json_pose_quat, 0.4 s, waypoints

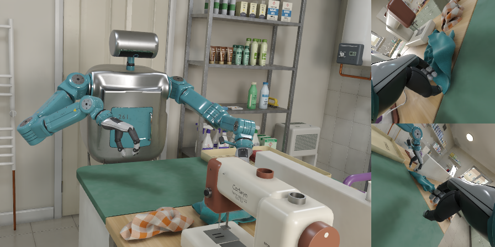R 542 -137 1004, 27 21 -94, 75 57 34, 35, tips 15 22 124, 21 72 126, 4 72 126. L 727 223 909, 6 6 -100, -86 52 -2, 29, tips 15 -25 124, 21 -68 125, 4 -69 125. Base. Camera 1829 -559 1417, -88 43 -21, 43 90 7
{"right": {"position": [0.542, -0.137, 1.004], "rotation": [0.077, 0.439, 0.881, 0.156], "gripper": 0.035, "thumb": [0.015, 0.022, 0.124], "index": [0.021, 0.072, 0.126], "middle": [0.004, 0.072, 0.126]}, "left": {"position": [0.727, 0.223, 0.909], "rotation": [0.041, -0.492, 0.870, 0.012], "gripper": 0.029, "thumb": [0.015, -0.025, 0.124], "index": [0.021, -0.068, 0.125], "middle": [0.004, -0.069, 0.125]}, "base": [0.000, 0.000, 0.000]}

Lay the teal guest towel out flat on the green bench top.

{"right": {"thumb": [0.015, 0.021, 0.125], "middle": [0.004, 0.072, 0.125]}, "left": {"position": [0.732, 0.226, 0.892], "rotation": [0.039, -0.483, 0.875, 0.008], "thumb": [0.015, -0.025, 0.125], "index": [0.021, -0.069, 0.125], "middle": [0.004, -0.070, 0.125]}}
